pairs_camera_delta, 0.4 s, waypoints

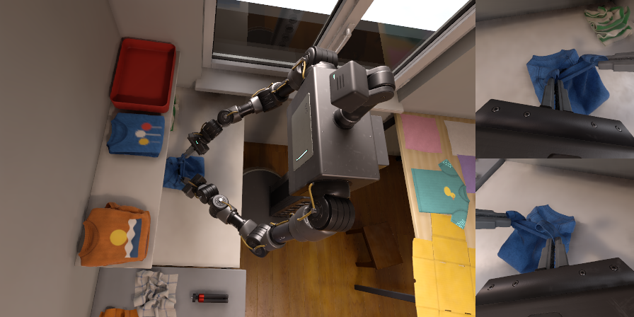R -262 -18 1402, -69 60 42, -57 -80 19, 5. L -267 107 1355, -66 -24 72, 63 -70 35, 5. Base. Camera 1434, 14 -33 -93

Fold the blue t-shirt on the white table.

R: position x=-4 y=+0 z=+1 rotation rx=-0.1 ry=+0.2 rz=+0.5 grip=-5 | L: position x=-4 y=+1 z=+1 rotation rx=+0.0 ry=-0.1 rz=-0.3 grip=-5 | base forward=+0 left=+0 turn_left=+0.0
